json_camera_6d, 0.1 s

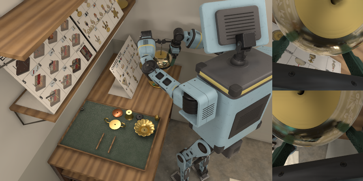R 252 -231 1625, -14 67 73, -5 -74 67, 110. L 103 -224 1621, 16 66 74, 6 74 -67, 110. Base. Camera 1274, -1 -67 -74
{"right": {"position": [0.252, -0.231, 1.625], "rotation": [-0.989, -0.057, -0.139, -0.052, -0.740, 0.671], "gripper": 0.110}, "left": {"position": [0.103, -0.224, 1.621], "rotation": [0.985, -0.155, -0.080, 0.061, 0.738, -0.673], "gripper": 0.110}, "base": [0.000, 0.000, 0.000]}

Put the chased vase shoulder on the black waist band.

{"right": {"position": [0.246, -0.229, 1.625], "rotation": [-0.985, -0.078, -0.154, -0.046, -0.741, 0.670], "gripper": 0.110}, "left": {"position": [0.114, -0.223, 1.622], "rotation": [0.981, -0.159, -0.109, 0.046, 0.740, -0.671], "gripper": 0.109}, "base": [0.000, 0.000, 0.000]}
